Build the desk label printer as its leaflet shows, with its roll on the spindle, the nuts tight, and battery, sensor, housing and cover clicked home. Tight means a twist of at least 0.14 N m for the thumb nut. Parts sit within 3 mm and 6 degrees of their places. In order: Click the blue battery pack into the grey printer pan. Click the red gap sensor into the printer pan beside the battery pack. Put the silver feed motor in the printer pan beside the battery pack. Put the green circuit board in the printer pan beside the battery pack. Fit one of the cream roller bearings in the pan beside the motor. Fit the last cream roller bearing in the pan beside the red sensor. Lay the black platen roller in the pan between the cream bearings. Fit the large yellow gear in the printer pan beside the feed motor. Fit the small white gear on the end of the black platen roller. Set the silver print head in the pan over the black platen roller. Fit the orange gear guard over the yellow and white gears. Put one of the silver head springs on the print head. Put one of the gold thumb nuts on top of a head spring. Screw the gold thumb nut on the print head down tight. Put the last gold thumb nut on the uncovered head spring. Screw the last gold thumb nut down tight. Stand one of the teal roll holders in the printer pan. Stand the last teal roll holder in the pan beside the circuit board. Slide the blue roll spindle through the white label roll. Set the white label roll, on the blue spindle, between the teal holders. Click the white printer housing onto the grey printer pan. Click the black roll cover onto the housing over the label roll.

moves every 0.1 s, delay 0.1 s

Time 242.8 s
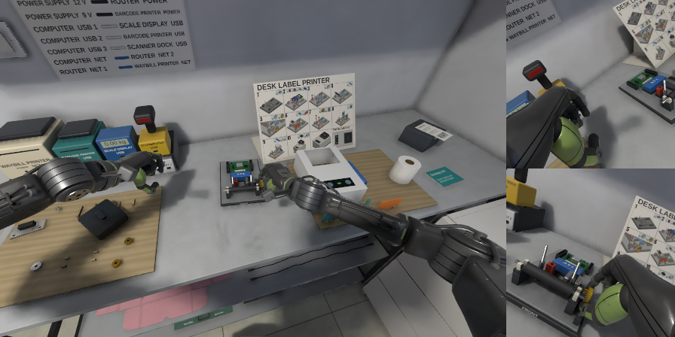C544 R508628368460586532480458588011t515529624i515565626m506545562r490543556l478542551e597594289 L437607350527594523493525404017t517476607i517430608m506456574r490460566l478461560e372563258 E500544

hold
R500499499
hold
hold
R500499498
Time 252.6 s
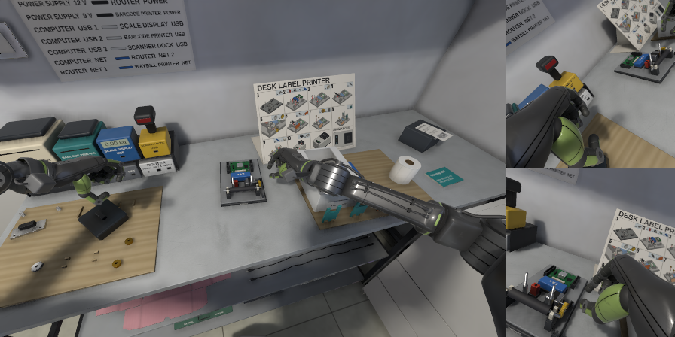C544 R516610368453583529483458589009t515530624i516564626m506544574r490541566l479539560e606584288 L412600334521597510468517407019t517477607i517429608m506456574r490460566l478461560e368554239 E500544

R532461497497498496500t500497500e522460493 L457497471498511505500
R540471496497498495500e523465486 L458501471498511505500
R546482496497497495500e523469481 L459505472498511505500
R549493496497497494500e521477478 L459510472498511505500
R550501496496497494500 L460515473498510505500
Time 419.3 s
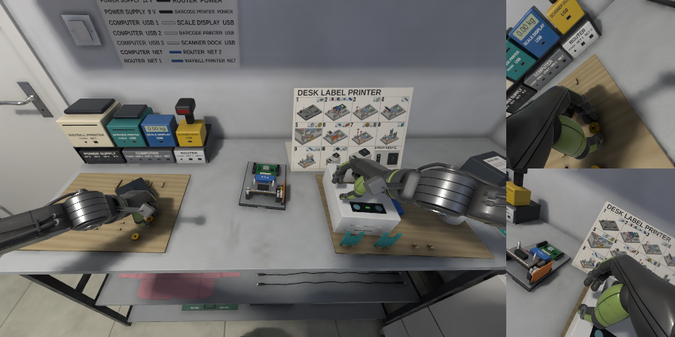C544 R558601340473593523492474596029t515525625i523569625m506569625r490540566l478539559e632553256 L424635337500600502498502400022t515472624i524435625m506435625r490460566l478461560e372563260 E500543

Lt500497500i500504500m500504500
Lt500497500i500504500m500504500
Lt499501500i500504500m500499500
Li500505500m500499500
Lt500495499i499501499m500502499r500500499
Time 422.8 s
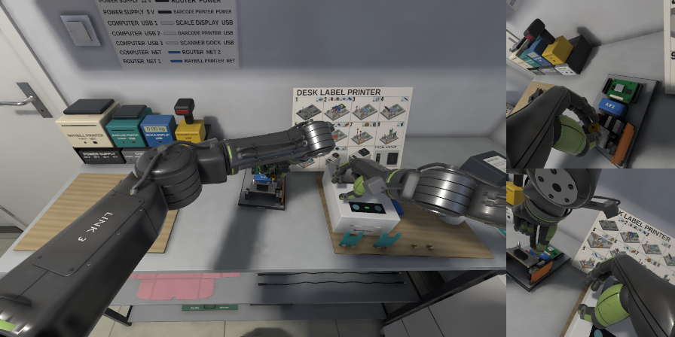C544 R557601340473593523492474596029t515525625i523569625m506569625r490540566l478539559e631553256 L517613361498600502573503431012t515468624i523441625m506440625r490457556l478459551e467561310 E500543

L499499499
hold
Li500505498m500506497
L498499499
hold
L498499499500499500500
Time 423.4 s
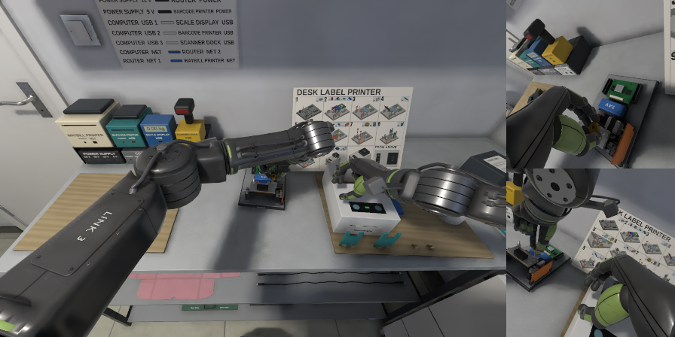C544 R557601340473593523492474596029t515525625i523569625m506569625r490540566l478539559e632553256 L517613362498600502573503431012t515468624i524441625m506440625r490457556l478459551e466561311 E500543

L499499499
hold
hold
L498500499
L498501498
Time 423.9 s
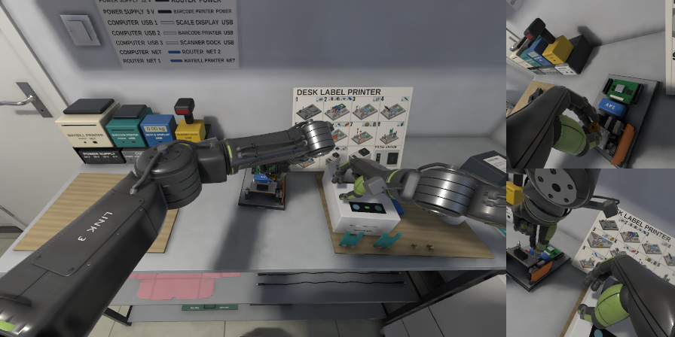C544 R557601340473593523492474596029t515525625i523569625m506569625r490540566l478539559e632553256 L517613362498600502573503432012t515468624i524442625m506441625r490457556l478459551e467561310 E500543

L498502498
L498503499500501499500
L499504499
L499504499
L499504499
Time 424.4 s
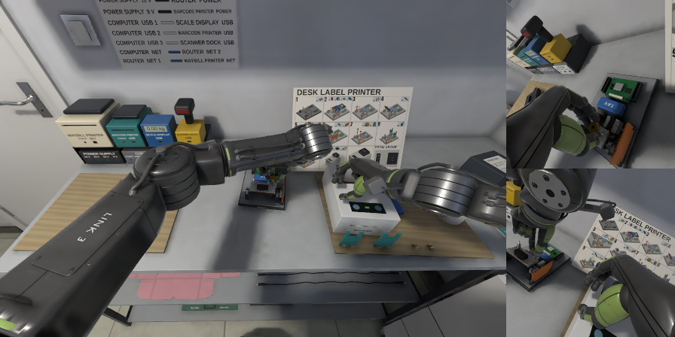C544 R557601340473593523492474596029t515525625i523569625m506569625r490540566l478539559e632553256 L517615361499600502573502431012t515468624i524442625m506441625r490457556l478459551e466562311 E500543

L499504499
L499504499
L498503500
L498498499
hold
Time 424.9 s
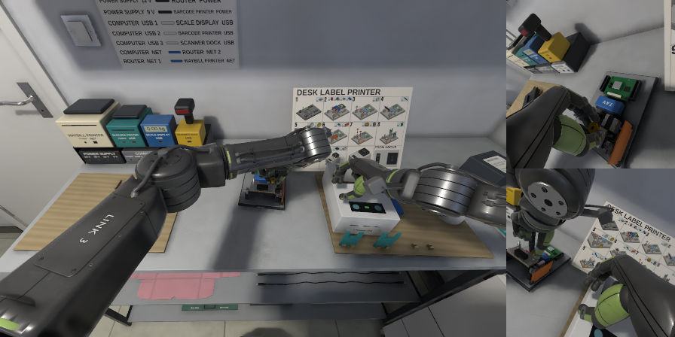C544 R557601340473593523492474596029t515525625i523569625m506569625r490540566l478539559e632553256 L517617362499600502573502431012t515468624i524442624m506441624r490457556l478459551e466563311 E500543

hold
L499499499
hold
hold
L499500499500499501500
L500500498500502501500
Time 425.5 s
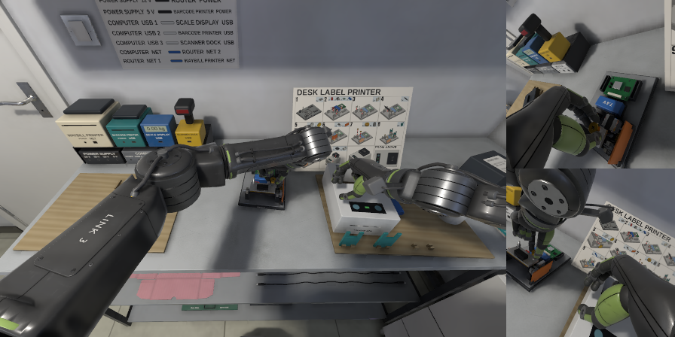C544 R557601340473593523492474596029t515525625i523569625m506569625r490540566l478539559e632553256 L517616361499600502573502431012t515468624i524442624m506441624r490457556l478459551e466563311 E500543

L500500498500522500500
L499500498500544500500
L498499498500553500500e445494507
L498500499500555500500
L499500499500556500500e449495499
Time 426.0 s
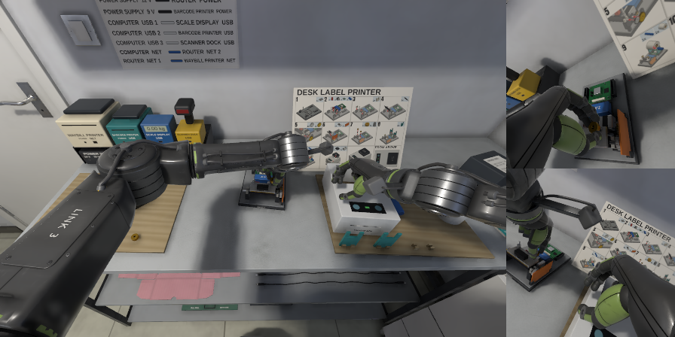C544 R557601340473593523492474596029t515525625i523569625m506569625r490540566l478539559e632553256 L517617361499600502528503404012t516468624i524441625m506441624r490457556l478459551e451562313 E500543

L499499499500555499500
L498499499500548499500e467495496
L498500499500542499500
L499500499500539499500
L498499499500536499500
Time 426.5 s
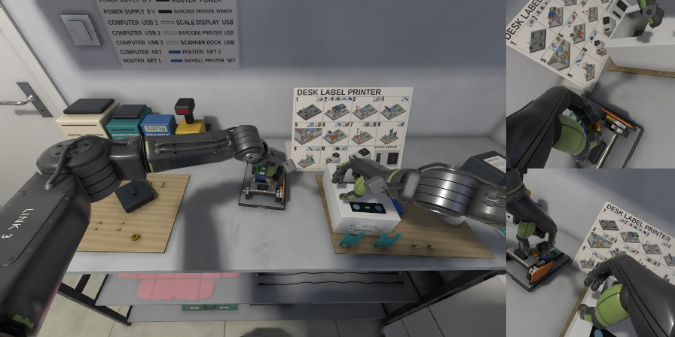C544 R558601340473593523492474596029t515525625i523569625m506569625r490540566l478539559e632553256 L517617360501600501433501426011t516468624i524441625m506441624r490457556l478459551e431559312 E500543

L498499500500535499500
L498500500500535500500
L498499500500536500500
L499500500500538499500
L499500500500536499500t499492498i499504499m500503499
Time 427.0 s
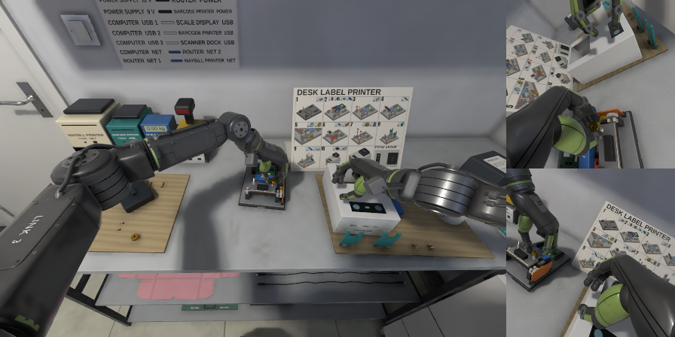C544 R558601340473593523492474596029t515525625i523569625m506569625r490540566l478539559e632553256 L517617361501600500401501484011t517467624i524441625m506441624r490457556l478459551e433565312 E500543

L499499500500523499500t499498500i500501500m500501500
L499500499500505500500t500501500i500499500m500499500
L499500499500484500500t500503500i500497500m500496500
L498500499500468500500t499503500i500496500m500496500
L498499499500463500500
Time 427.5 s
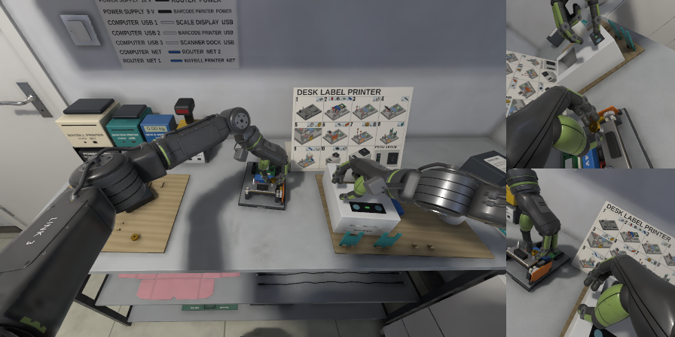C544 R558601340473593523492474596029t515525625i523569625m506569625r490540566l478539559e632553256 L516617361502600500400502493016t517470624i525438625m506439624r490457556l478459551e438568312 E500543

L500498498500464500500t500501500
L501498497500464500500
L501498497500464499500i500499500m500499500r500501502l500501502
L500498499500463499500t499501500i499499500m500498500r500502506l501502505
L499498500500462500500i499499500r500501505l500501504
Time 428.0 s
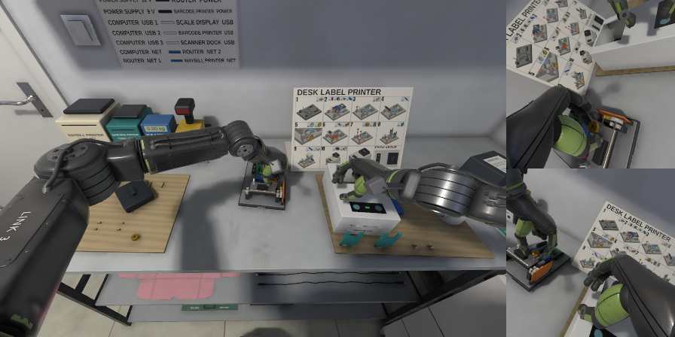C544 R558601340473593523492474596029t515525625i523569625m506569625r490540566l478539559e632553256 L517617360501600501423502437020t516471624i525436625m506437625r490457556l478459551e429561311 E500543

L500499499500460500500i499499500r500501503
L500499499500453500500m500499501r500500502l500500502
L500499499500447500500r500500502
L500499499500445501500r500500502
L500499499500444501500r500500502l500500502e557503498
